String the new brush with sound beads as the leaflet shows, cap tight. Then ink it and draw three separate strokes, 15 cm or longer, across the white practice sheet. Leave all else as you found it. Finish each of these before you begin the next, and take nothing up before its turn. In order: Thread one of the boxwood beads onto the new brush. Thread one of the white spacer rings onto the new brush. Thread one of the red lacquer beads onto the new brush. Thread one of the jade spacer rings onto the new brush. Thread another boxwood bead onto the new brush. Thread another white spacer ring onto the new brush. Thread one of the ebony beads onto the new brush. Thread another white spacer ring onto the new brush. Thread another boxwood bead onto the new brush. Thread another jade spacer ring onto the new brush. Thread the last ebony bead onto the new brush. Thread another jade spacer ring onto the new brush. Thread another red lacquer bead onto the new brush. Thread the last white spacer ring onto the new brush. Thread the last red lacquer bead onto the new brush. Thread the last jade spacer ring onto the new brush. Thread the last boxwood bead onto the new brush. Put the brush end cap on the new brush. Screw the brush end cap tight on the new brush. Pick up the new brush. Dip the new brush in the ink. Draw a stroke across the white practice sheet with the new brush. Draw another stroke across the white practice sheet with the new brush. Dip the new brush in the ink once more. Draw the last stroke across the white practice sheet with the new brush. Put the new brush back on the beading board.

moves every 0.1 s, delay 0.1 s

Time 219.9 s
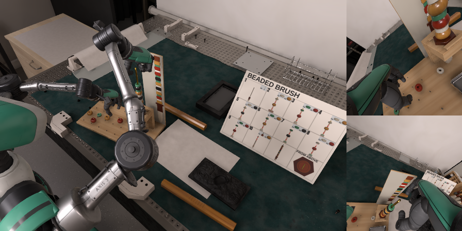C546 R471638436490599514581500559028t516517607i516577608m506544574r490540566l478539560e481630342 L434705456500600500444500417023t515479624i515427625m506456575r490459566l478461560e336668451

R512501484511499510500
R513501482513499511500
R512502482514499512500
R513504482514499512500
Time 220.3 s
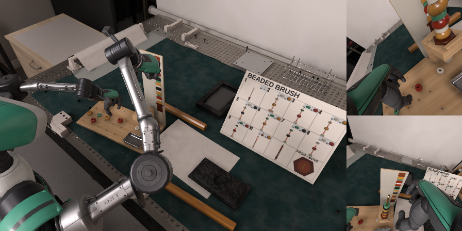C546 R476639428474591533580501560028t516517607i516577608m506544574r490540566l478539560e491639329 L434705456500600500444500417023t515479624i515427625m506456575r490459566l478461560e336668451

R514506483514499512500
R514507483514499512500
R513508484514499512500
R512509485514499512500
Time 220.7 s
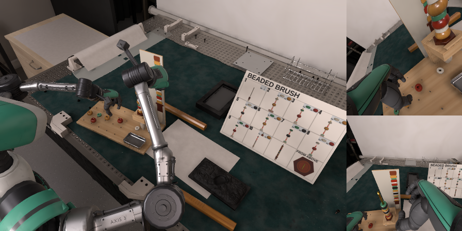C546 R481642422460576550579501561028t516517607i516577608m506544574r490540566l478539560e497650314 L434705456500600500444500417023t515479624i515427625m506456575r490459566l478461560e336668451

R511511486514499512500
R512512487514499512500
R512512488514499512500
R511514489514499512500
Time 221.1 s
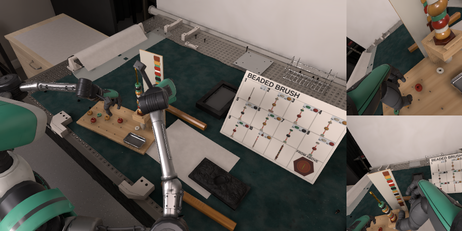C546 R485645418449560562578502563028t516517607i516577608m506544574r490540566l478539560e498660299 L434705456500600500444500417023t515479624i515427625m506456575r490459566l478461560e336668451

R510515489514499512500
R510516489514499512500
R510516489514499512500
R510516489514498512500
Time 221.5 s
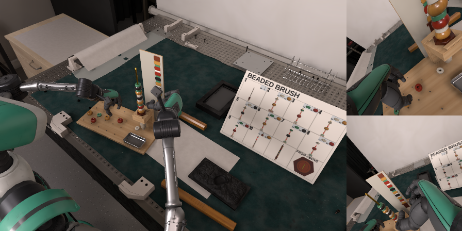C546 R488651414440537571577502564028t516517607i516577608m506544574r490540566l478539560e496666285 L434705456500600500444500417023t515479624i515427625m506456575r490459566l478461560e336668451

R510514489514498511500
R509514489514499511500
R508513489514499512500
R507512491513499510500
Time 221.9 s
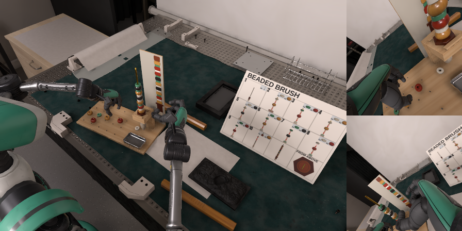C546 R492656409434509575575501566028t516517607i516577608m506544574r490540566l478539560e492670276 L434705456500600500444500417023t515479624i515427625m506456575r490459566l478461560e336668451

R506510493510500508500
R503506496505500505500
R501501498502500502500
hold
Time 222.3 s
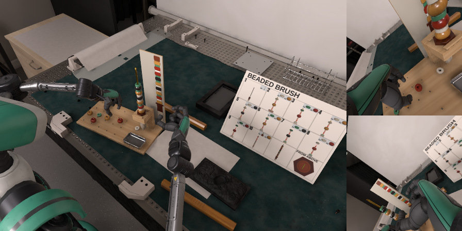C546 R494658407434500575575500566028t516517607i516577608m506544574r490540566l478539560e490674274 L434705456500600500444500417023t515479624i515427625m506456575r490459566l478461560e336668451

hold
L503502498
L506505497
L508508496
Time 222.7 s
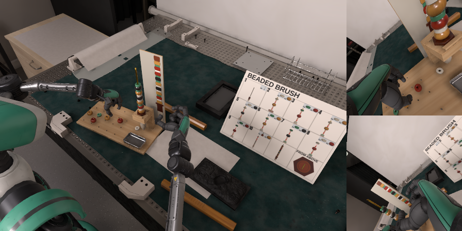C546 R494658407434500575575500566028t516517607i516577608m506544574r490540566l478539560e490674274 L435706455500600500444500417023t515479624i515427625m506456575r490459566l478461560e337669451

L509510496
L508512496
L505512497
L502510499
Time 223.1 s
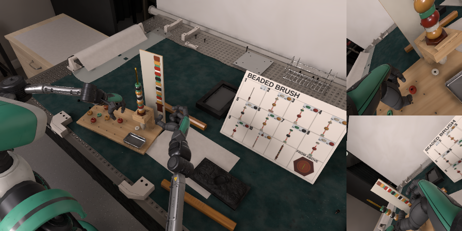C546 R494658407434500575575500566028t516517607i516577608m506544574r490540566l478539560e490674274 L438711454500600500444500417023t515479624i515427625m506456575r490459566l478461560e340671451

L500508500
L499504500
hold
hold
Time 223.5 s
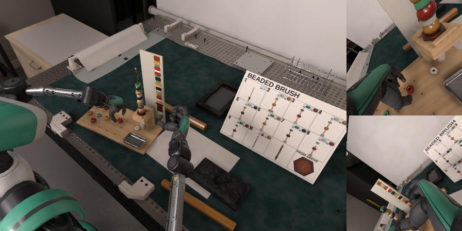C546 R494658407434500575575500566028t516517607i516577608m506544574r490540566l478539560e490674274 L438713454500600500444500417023t515479624i515427625m506456575r490459566l478461560e340672451

hold
L499505500
L499510500
L499512500
L499510500
